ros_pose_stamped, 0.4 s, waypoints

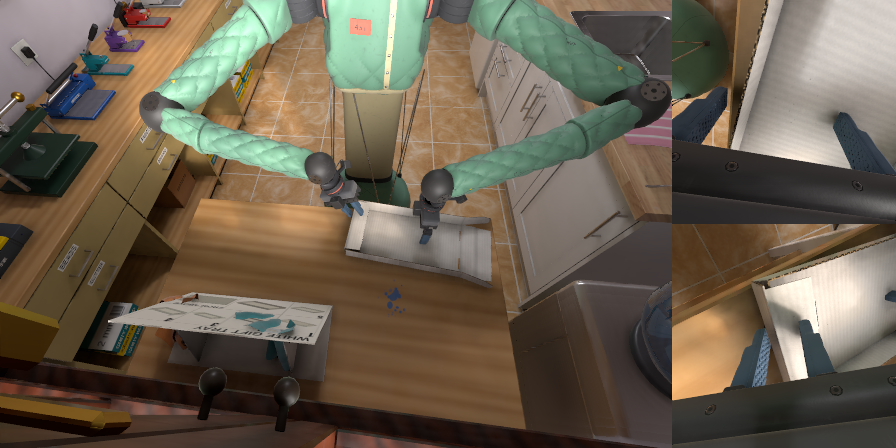R 594 -26 47, 7 47 -88, 11 87 47, 31. L 604 193 17, -5 0 -100, 100 0 -5, 109. Base. Camera 1145 20 868, -52 -10 -85, -11 99 -5
right_pose: {position: {x: 0.5938, y: -0.0255, z: 0.0466}, orientation: {x: 0.062, y: 0.968, z: 0.242, w: 0.019}}
right_gripper: {position: 0.0311}
left_pose: {position: {x: 0.6042, y: 0.1929, z: 0.0166}, orientation: {x: -0.707, y: -0.707, z: 0.020, w: 0.018}}
left_gripper: {position: 0.1090}
base: {forward: 0.0000, left: 0.0000, turn_left: 0.000}

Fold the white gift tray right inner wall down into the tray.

right_pose: {position: {x: 0.5942, y: -0.0229, z: 0.0417}, orientation: {x: 0.061, y: 0.978, z: 0.198, w: 0.014}}
right_gripper: {position: 0.0232}
left_pose: {position: {x: 0.6024, y: 0.1941, z: 0.0045}, orientation: {x: -0.706, y: -0.707, z: 0.037, w: 0.037}}
left_gripper: {position: 0.1100}
base: {forward: 0.0001, left: 0.0001, turn_left: 0.001}
